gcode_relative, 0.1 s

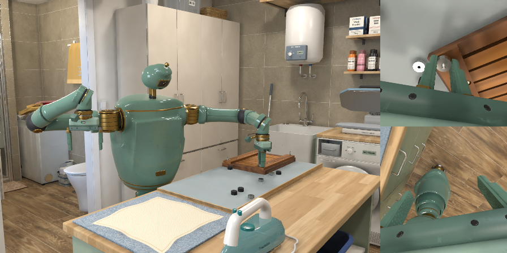R 268 -420 212, 0 0 -100, -50 -87 0, 110. L 483 394 62, 0 0 -100, -90 43 0, 22. Base. Camera 1646 -877 497, -81 58 -14, 58 81 0

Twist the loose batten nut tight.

T2 G91 G1 X0.0 Y0.0 Z0.0 A0.1 B-0.1 C-12.9 S0.0
